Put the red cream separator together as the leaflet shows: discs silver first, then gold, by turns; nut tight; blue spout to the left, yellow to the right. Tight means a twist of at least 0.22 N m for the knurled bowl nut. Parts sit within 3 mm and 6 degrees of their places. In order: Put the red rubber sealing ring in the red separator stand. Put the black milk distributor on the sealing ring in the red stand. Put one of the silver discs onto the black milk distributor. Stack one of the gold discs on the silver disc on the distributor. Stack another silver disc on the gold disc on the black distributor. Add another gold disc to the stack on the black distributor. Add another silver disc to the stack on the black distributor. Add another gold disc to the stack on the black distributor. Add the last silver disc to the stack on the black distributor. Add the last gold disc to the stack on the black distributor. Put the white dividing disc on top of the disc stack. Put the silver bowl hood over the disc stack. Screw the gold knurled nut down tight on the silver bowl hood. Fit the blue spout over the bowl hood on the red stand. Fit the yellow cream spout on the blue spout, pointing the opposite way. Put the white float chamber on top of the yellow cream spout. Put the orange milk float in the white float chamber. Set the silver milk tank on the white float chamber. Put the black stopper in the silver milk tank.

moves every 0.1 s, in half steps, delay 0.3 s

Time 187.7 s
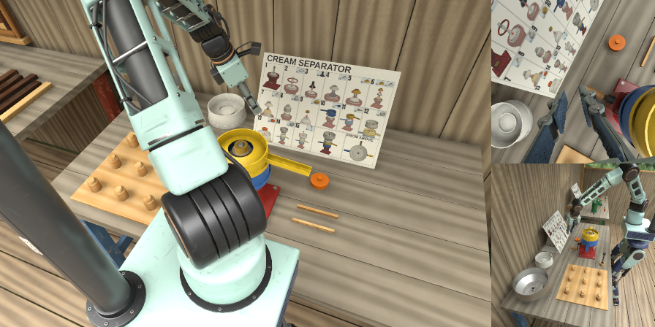C547 R494649450536593512535499406023e451529373

R475550588501464502500
R475550588503464501500
R476552585503464503500
R477552582503466503500
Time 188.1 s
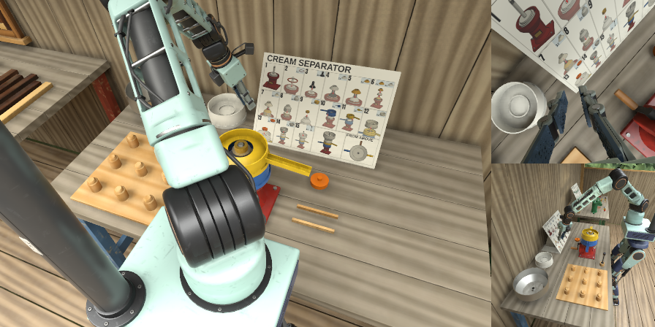C547 R489660469531593520559498419023e454541384

R477546578503468501500
R479536562503474501500
R490524540503484501500
R496514523503490501500
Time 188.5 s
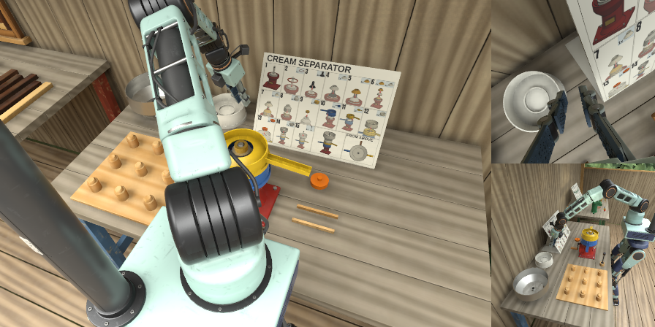C547 R483672488524593528577499436023e461556394

hold
hold
R500500500
hold
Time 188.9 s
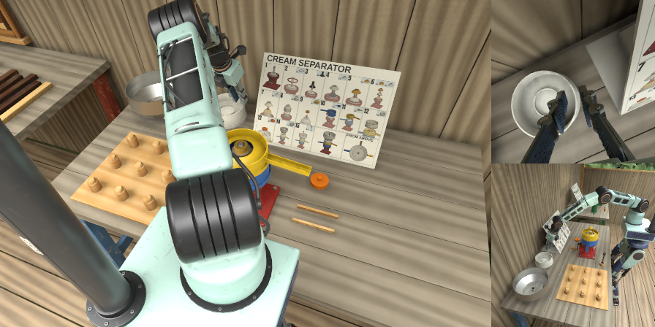C547 R481676495520593531584500446023e465566398

R500510500
R500526500
R500542500502500499500
R500552500
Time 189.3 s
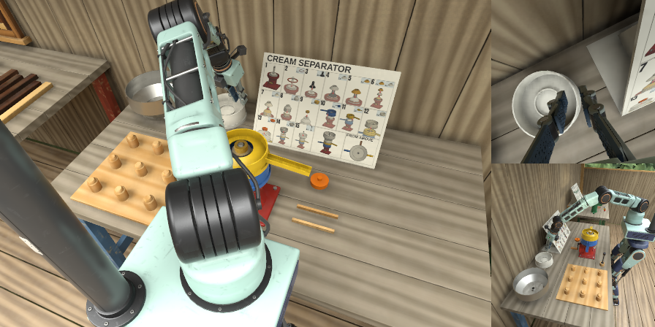C547 R481676496520593531584500446023e465566398

R500548500
R502536499
R502520499
R500510500
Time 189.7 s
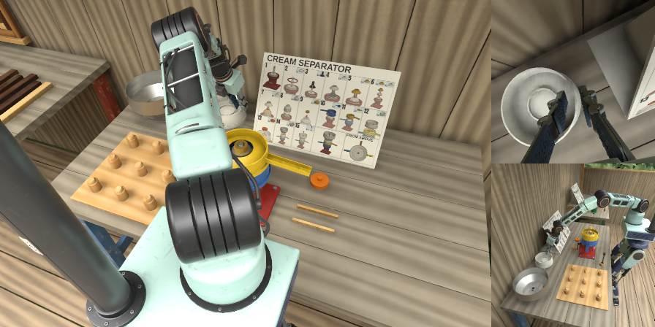C547 R481686495520593532584500446023e465572400

R500506500
hold
hold
R502500499500500500476
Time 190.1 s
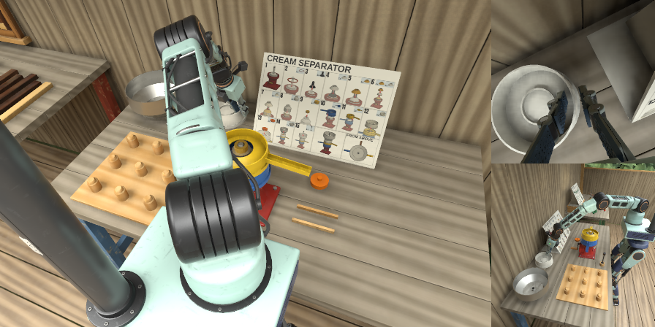C547 R481690495520593532584500446023e465576400

hold
R500500500
hold
hold
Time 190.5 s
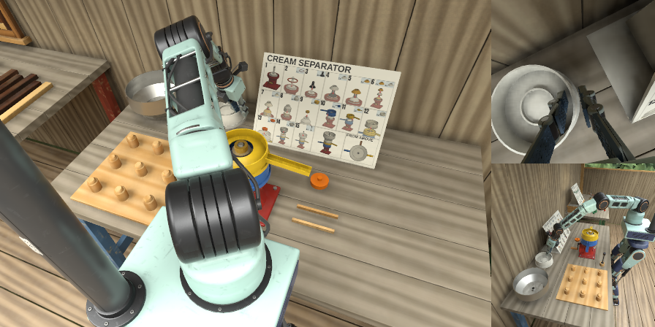C547 R481690495520593532584500446018e465576400

hold
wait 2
R499480498
R501458491500498500500
R504432479500490500500
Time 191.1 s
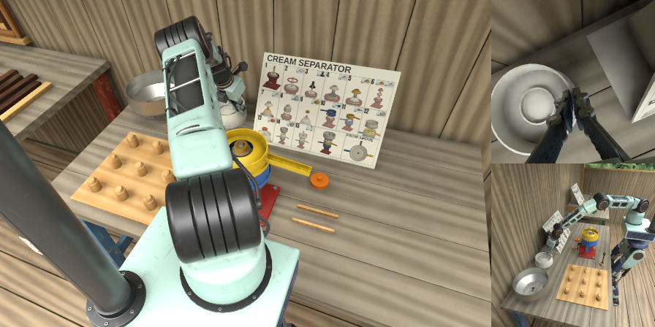C547 R481690495521593532584500446003e465576400

R509418462500482500500
R515416447499476503500
R518424432498472501500
R519428428498470501500
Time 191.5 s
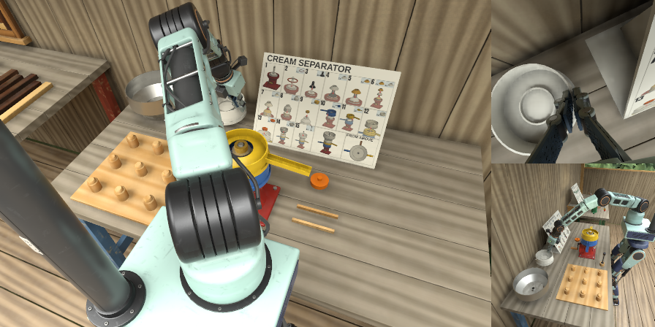C547 R482682493520592533586500449003e465566399

R516426427498468501500
R514428428498468501500
R513432430498468501500
R514430432498468501500
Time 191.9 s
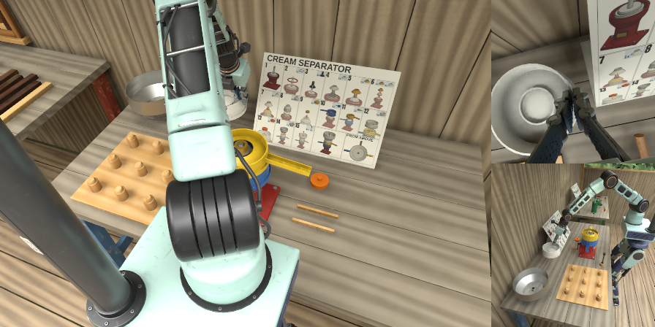C547 R485665480512592537595500468003e472541389

R516428433498468501500
R516426431498468501500
R517428429498468501500
R518432426498468501500
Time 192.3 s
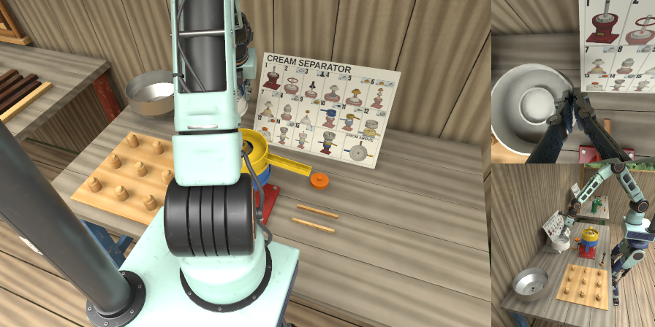C547 R488649464503592538600500492003e485523375

R522440425498466501500
R522452420498464501500
R521466416499464503500
R518482411499464503500
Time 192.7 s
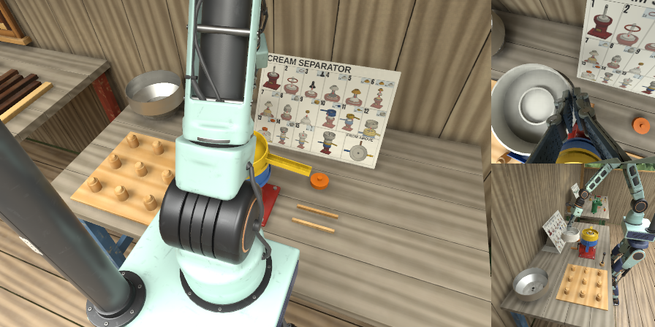C547 R492634448494592538599499516003e497511356

R519498408498466501500
R516508416498470501500
R515510429499474503500
R511514452499482503500
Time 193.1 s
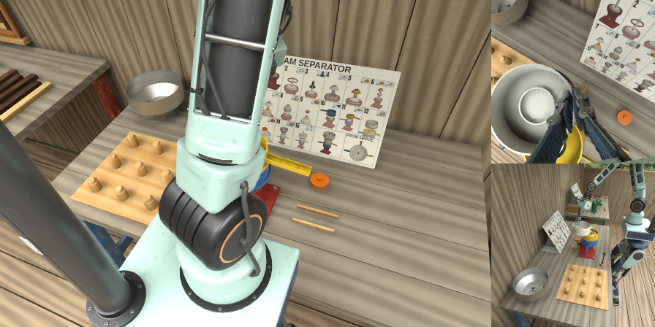C547 R496626432486592535592499539003e504504338

R507516476498490501500
R503510492
hold
hold
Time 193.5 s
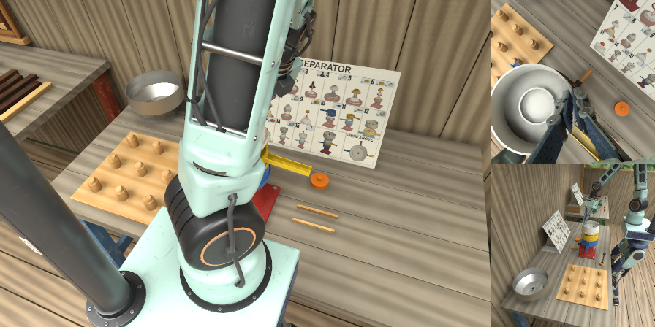C547 R499628414478592531581499559003e505503330

hold
R501508502
R503516501502500499500
R502520499
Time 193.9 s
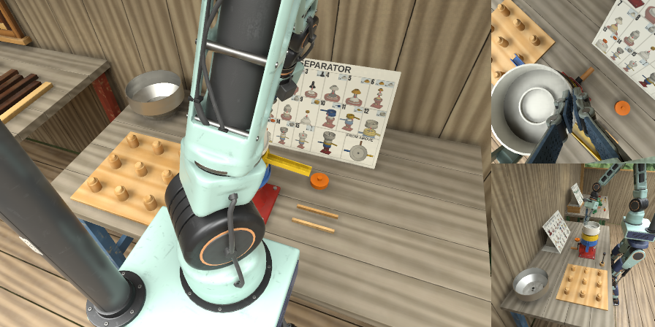C547 R500630413478593530580499560003e506503330

R502520499
R503516501
R501510502
R501504502
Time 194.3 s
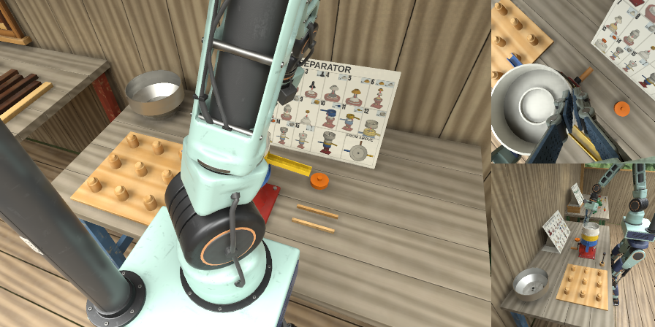C547 R500633413478593531580498560003e508504331

hold
hold
R500502500500500500514
hold
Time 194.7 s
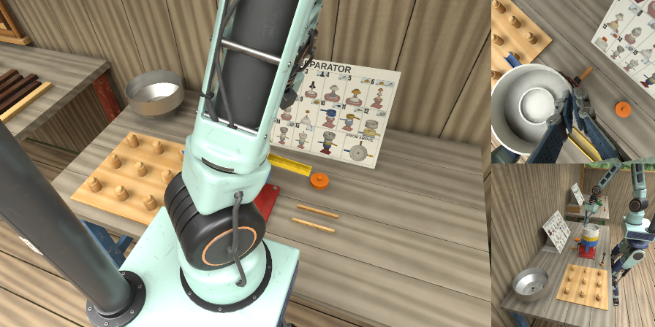C547 R500635414478593531580498560003e511505333

hold
hold
hold
hold
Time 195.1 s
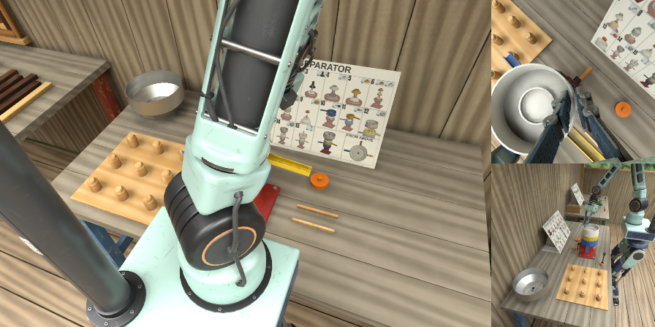C547 R500636414478593531580498560017e511505333

R501490502
R503470501
R504446500
R506424500497496499500
R518432502495492498500
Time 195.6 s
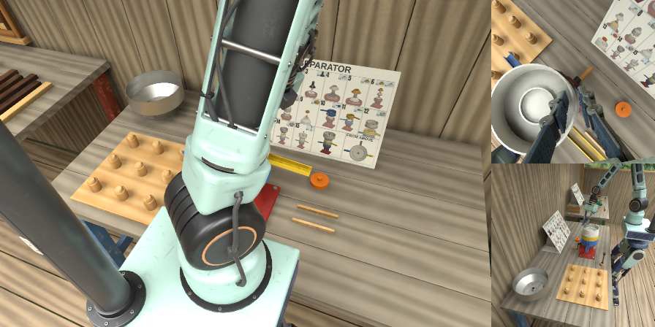C547 R500635414478593531580498560020e510505333

R537462507492488497500
R555506508491484493500
R566544510487480490500
R564568509487478490540
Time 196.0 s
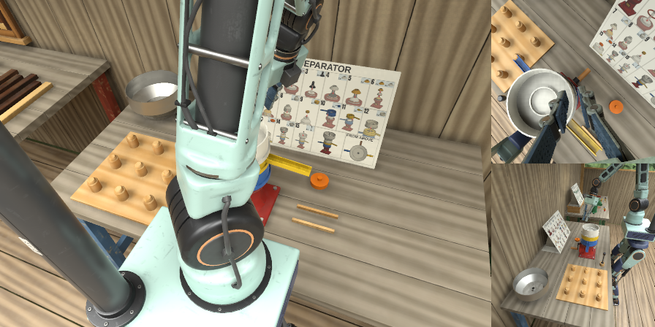C547 R502621414479593529578498562020e501501327

R559584509489478489540
R552592505491482488540
R546592503493484488540
R545594504493482488528
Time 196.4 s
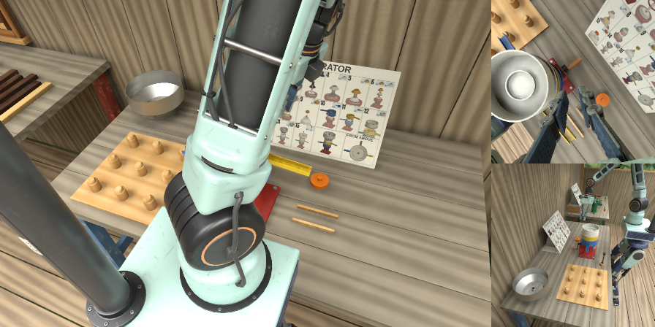C547 R516628416481597518568500573021e514507335

R545596504493482488500
R545596504493484488500
R546594503495484487500
R545590504495484487500
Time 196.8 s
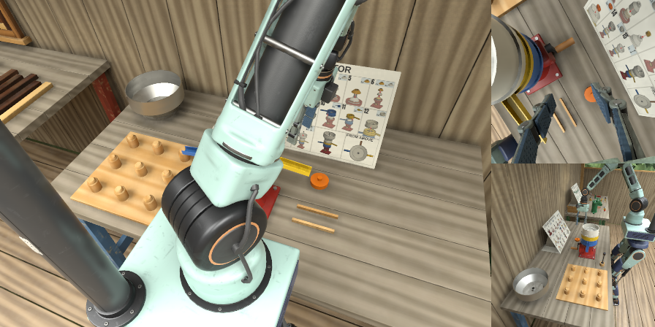C547 R526648417486599509557500582071e526518349

R543586505496484489500
R536574503496486491500
R524552501499490492500
R513526501500496494500
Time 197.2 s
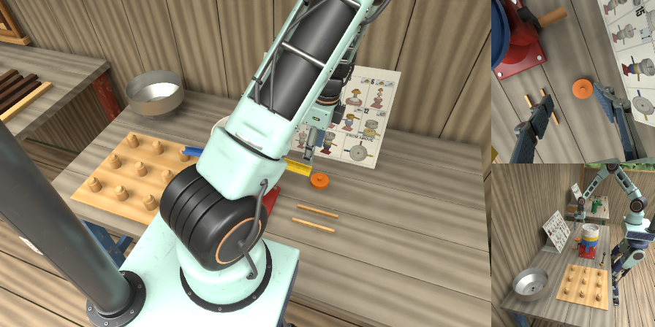C547 R536669418494600502546501589072e533531362

R504508500
hold
hold
hold
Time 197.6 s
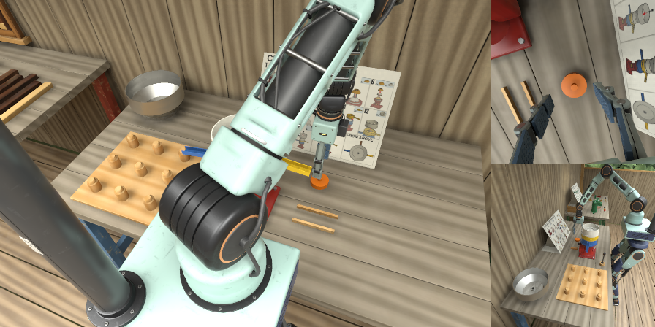C547 R542681418499600499539501592072e535539368

R502520499
R503542497502498499500
R501554497
R499556498
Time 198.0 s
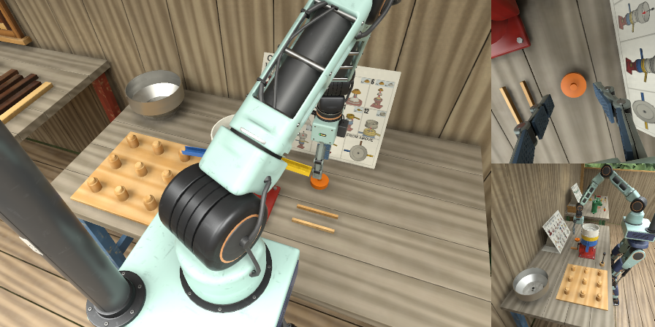C547 R542681418499600500539501592072e534539369

R500546500
R501532502
R501516502
R500508500
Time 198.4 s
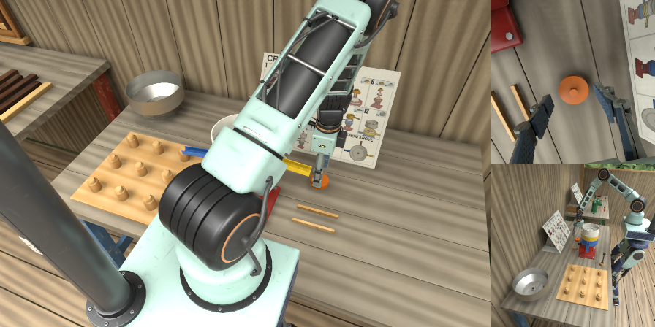C547 R543692417500600500539500592072e536546373

R500502500
hold
hold
R498500501499500498476
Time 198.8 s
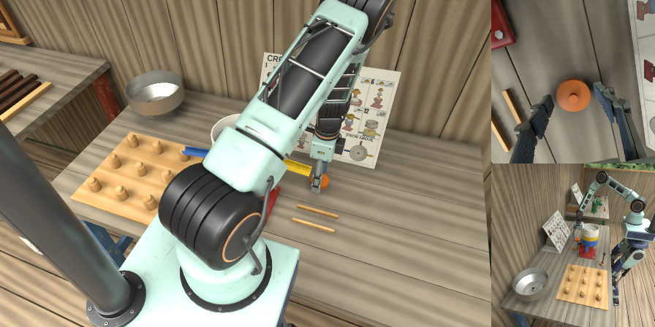C547 R543697418500600500539500592072e536550375

hold
R500500500500500500500
hold
hold
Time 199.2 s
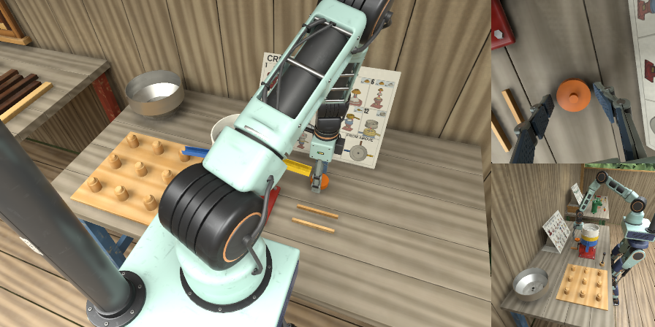C547 R542697418500600500539500592069e535550376

hold
R498500501500500500492
hold
hold
hold
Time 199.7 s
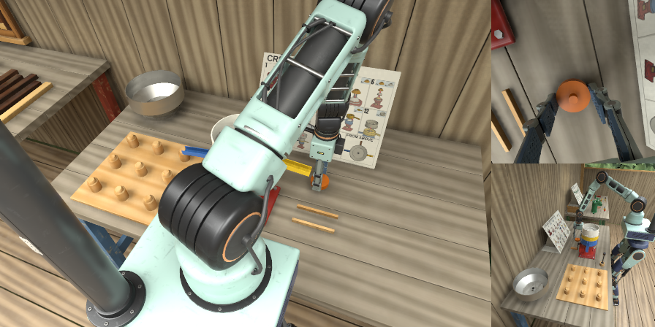C547 R543697418500600500539500592054e536550376

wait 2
R500480500
R500458500
R495432498
R488414496500498500500
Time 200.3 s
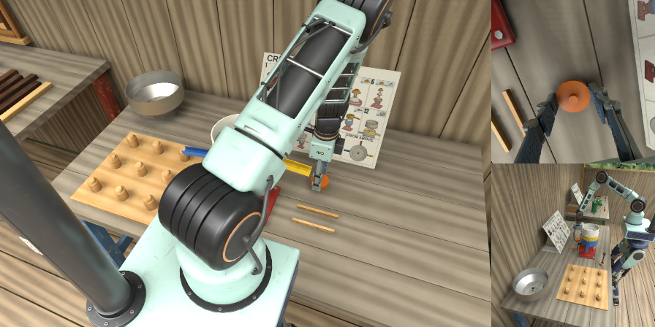C547 R542697418500600500539500592054e535550376

R479404496
R474404493498496501500
R473404491
R473406491499496503500
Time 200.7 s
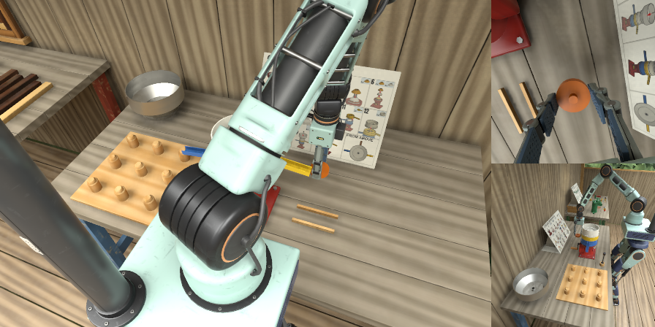C547 R541680417501600501538499593054e533539370

R474404493499496503500
R473402496498496501500
R470402495498496501500
R467400494498496501500
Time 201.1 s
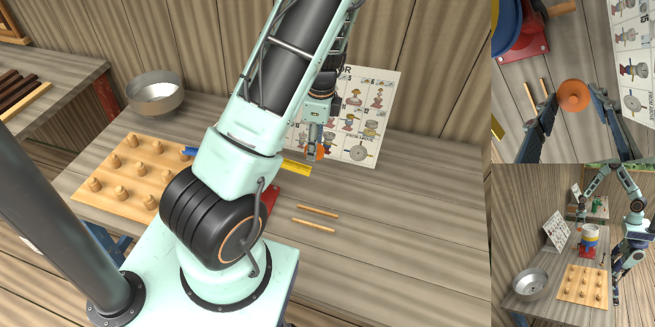C547 R535659416501600501535499594054e526524359

R461402490499496503500
R450404488499496503500
R434420485498494501500
R418440483498494501500
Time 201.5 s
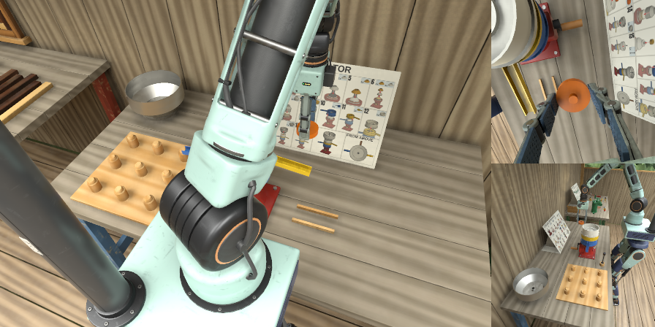C547 R528637414501600501532499595054e517513348

R406464481498494501500
R401484477498492501500
R400500475499492503500
R405510478499494503500
